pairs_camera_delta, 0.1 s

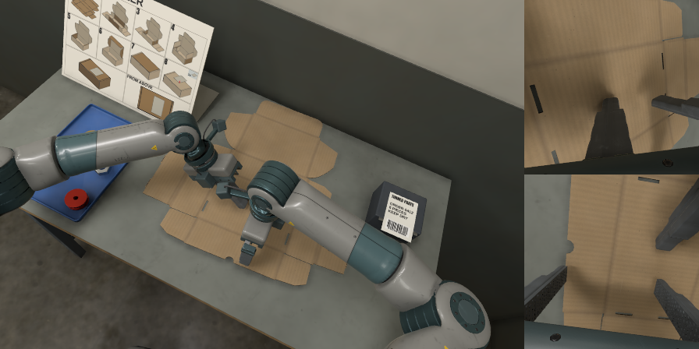R -14 139 798, -13 46 88, 35 -81 47, 128. L -53 71 869, 44 61 66, 82 2 -57, 0. Camera 806, 14 -49 -86

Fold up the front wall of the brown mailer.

R: position x=+1 y=-3 z=+1 rotation rx=+0.3 ry=+0.1 rz=+0.0 | L: position x=-4 y=+11 z=+15 rotation rx=-0.1 ry=-1.2 rz=+0.8 grip=+1
